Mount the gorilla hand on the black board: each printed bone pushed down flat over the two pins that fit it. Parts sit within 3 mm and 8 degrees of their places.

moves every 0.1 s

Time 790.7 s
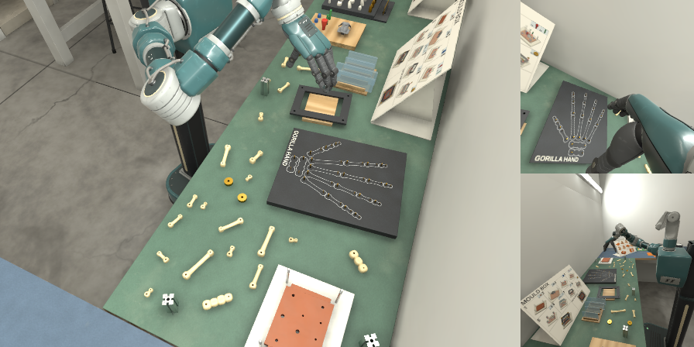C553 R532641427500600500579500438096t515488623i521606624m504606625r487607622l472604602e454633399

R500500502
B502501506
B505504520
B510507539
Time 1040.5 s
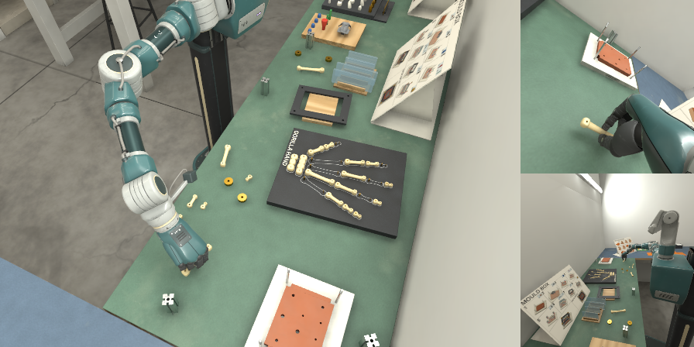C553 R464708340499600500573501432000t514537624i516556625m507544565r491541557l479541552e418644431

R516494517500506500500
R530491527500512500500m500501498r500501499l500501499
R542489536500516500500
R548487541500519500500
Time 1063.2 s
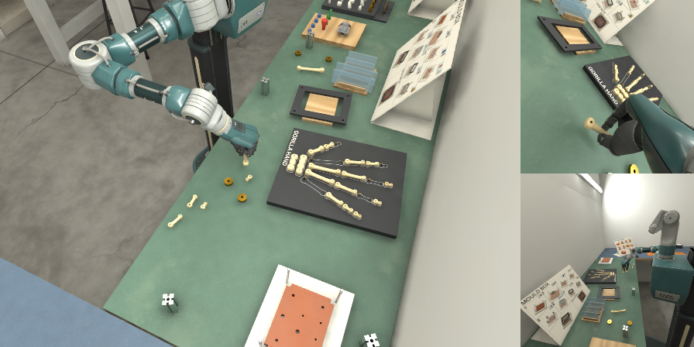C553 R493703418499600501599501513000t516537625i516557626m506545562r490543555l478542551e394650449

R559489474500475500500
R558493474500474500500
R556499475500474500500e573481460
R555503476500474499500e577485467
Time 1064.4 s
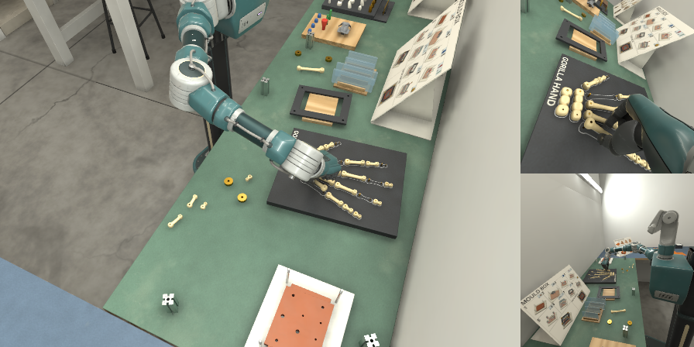C553 R539706396498600501568500574000t516537625i516557626m506545562r490543555l478542551e461643421

hold
R500499502
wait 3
R499499502
hold
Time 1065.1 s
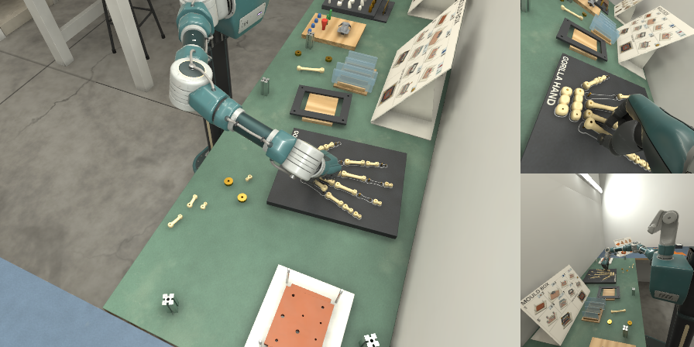C553 R539706396498600501567501574000t516537625i516557626m506545562r490543555l478542551e461643421

hold
hold
R499499501500498500500
R498499500500496500500
R498500501
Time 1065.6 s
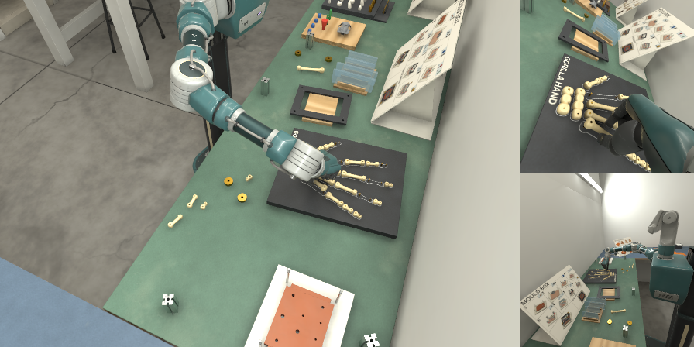C553 R538706396498600501565500576000t516537625i516557626m506545562r490543555l478542551e461643421

Rt501515495i503485495
R499501502
R500502502
R501503503
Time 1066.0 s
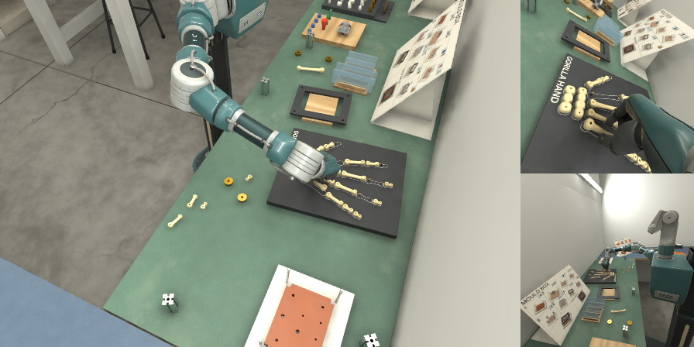C553 R538706396498600501565501576000t515537625i517557627m506545562r490543555l478542551e461643421

R501502503e505499500
R500502503
R500502502
hold
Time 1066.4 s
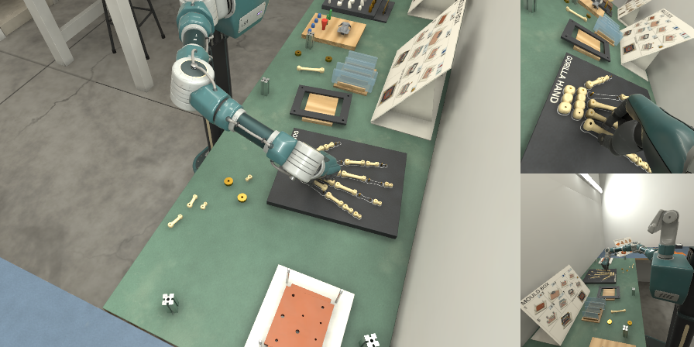C553 R538707396499600501565501576000t515537625i517557627m506545562r490543555l478542551e462643421

hold
R500500502501502501500
R500498501501504501500
R500498501501506501500t503515494
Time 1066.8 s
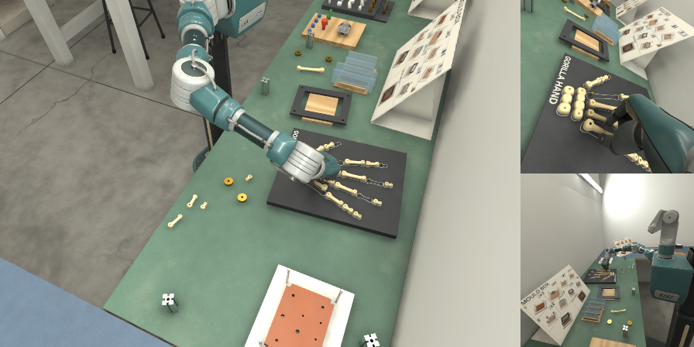C553 R539707396498600502567500575000t515537625i517557627m506545562r490543555l478542551e462643421

R500499501500507500500
R500500502500506500500
R500501501
R500501501500502500500
